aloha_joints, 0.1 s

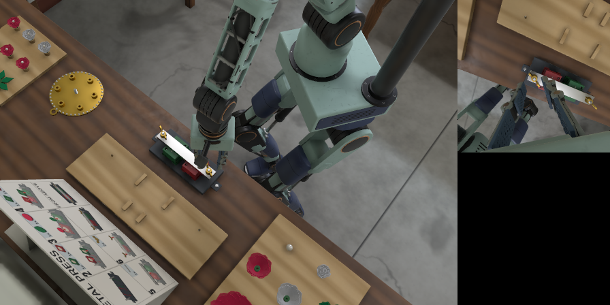R joints -16 24 12 129 -11 27 -36, 359 160 869, 1 0 -100, 95 -31 1, 36. Torso joints 355. Base. Camera 517 616 1909, -18 -40 -90, -96 29 6
[-0.276, 0.421, 0.201, 2.259, -0.190, 0.471, -0.628, 0.26, 0.355, 0.000, 0.000, 0.000]

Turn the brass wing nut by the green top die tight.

[-0.284, 0.291, 0.202, 2.264, -0.113, 0.590, -0.521, 0.55, 0.355, 0.000, 0.000, 0.000]
